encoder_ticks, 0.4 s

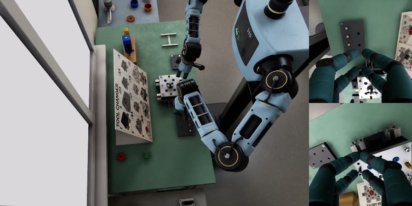R joints 38 38 -86 120 32 -87 13, 308 -96 961, 14 -4 -99, 36 93 1, 0, tips 19 -7 131, 19 5 131, -19 10 132, -19 -12 132. L joints 56 50 -85 124 -121 85 71, 340 147 1033, 0 1 -100, 100 -7 0, 3, tips 19 10 131, 19 -10 131, -19 -9 131, -19 10 131. Torso joints 919. Base. Camera 482 577 2106, -1 -41 -91, -100 8 -2
2477,2482,1072,3408,2411,1061,2200,0,19,-7,131,19,5,131,-19,10,132,-19,-12,132,2681,2620,1078,3462,676,3012,2853,3,19,10,131,19,-10,131,-19,-9,131,-19,10,131,919,0,0,2048

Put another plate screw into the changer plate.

2477,2374,1060,3318,2391,1051,2200,0,19,-4,129,19,0,129,-19,3,128,-19,-4,128,2681,2620,1079,3462,676,3011,2853,3,19,10,130,19,-9,131,-19,-9,131,-19,10,131,919,0,0,2048
